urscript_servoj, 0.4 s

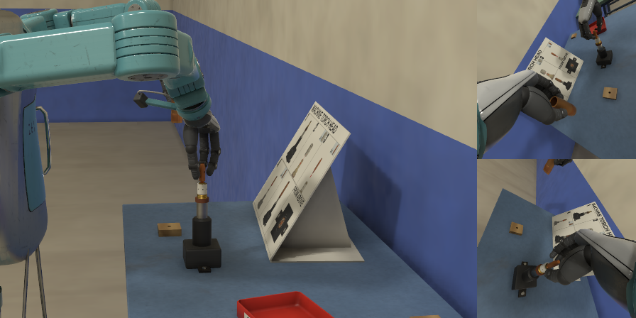R joints 108 28 -108 111 74 -43 35, 449 -2 190, 0 -1 -100, 54 84 -1, 25, tips 15 27 124, 24 67 125, 7 67 125. L joints 131 86 -113 119 100 -62 -4, 425 335 279, 1 0 -100, -79 61 0, 18, tips 15 -30 124, 24 -63 125, 6 -63 124. Torso joints 328. Base. Camera 303 -1497 545, 14 97 -22, 99 -14 2
servoj([1.8858, 0.4877, -1.8803, 1.9425, 1.2950, -0.7521, 0.6174]) # right
rq_move(189) # right
set_thumb([0.015, 0.027, 0.124]) # right
set_index([0.024, 0.067, 0.125]) # right
set_middle([0.007, 0.067, 0.125]) # right
servoj([2.2841, 1.4930, -1.9678, 2.0802, 1.7516, -1.0809, -0.0774]) # left
rq_move(207) # left
set_thumb([0.015, -0.030, 0.124]) # left
set_index([0.024, -0.063, 0.125]) # left
set_middle([0.006, -0.063, 0.124]) # left
set_torso([0.328])
set_base([0.000, 0.000, 0.0000])

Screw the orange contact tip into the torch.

servoj([1.7400, 0.4764, -1.7187, 1.6807, 1.9096, -0.8577, -0.5122]) # right
rq_move(187) # right
servoj([2.2848, 1.4930, -1.9670, 2.0801, 1.7520, -1.0825, -0.0774]) # left
rq_move(247) # left
set_thumb([0.018, -0.055, 0.115]) # left
set_index([0.022, -0.050, 0.120]) # left
set_middle([0.006, -0.050, 0.119]) # left
